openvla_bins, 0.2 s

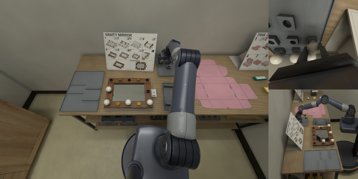R 249 -275 958, -15 17 97, -93 32 -20, 39. Base. Camera 1515, 0 -53 -85

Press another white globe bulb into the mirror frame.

128 128 128 128 129 128 2 128 128 128
